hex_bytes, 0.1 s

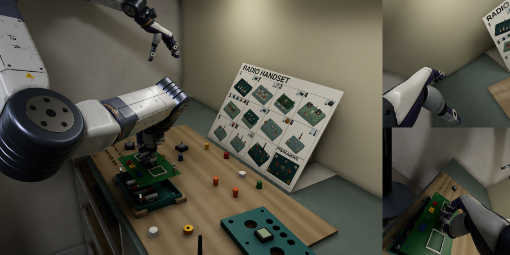R -113 410 745, 0 100 1, -50 0 86, 13, tips 15 32 125, 24 59 126, 6 60 125, -10 42 56, -22 42 51. L -108 240 1270, 0 100 0, -82 0 -57, 96, tips 15 12 123, 21 -106 124, 4 -106 125, -13 -106 122, -28 -104 102. Base. Camera 509, 0 39 92, 100 0 0

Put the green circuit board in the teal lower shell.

80C7F282380880480BFFF800800800800800800800800800800800800800800800800800800800800800000800800800800800800800800800800800800800800800800800800
